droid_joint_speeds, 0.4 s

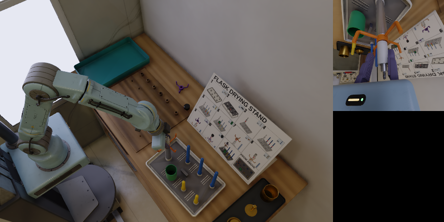R joints 35 24 -4 105 -5 31 -9, 494 -343 206, 32 -25 -91, 63 77 1, 33. Torso joints 512. Base. Camera 246 -743 1145, 29 45 -84, 80 -60 -5

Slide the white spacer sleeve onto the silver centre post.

[-0.04, -0.08, -0.02, 0.01, -0.04, 0.08, 0.02, 0.54, 0.000, 0.000, 0.000, 0.000]
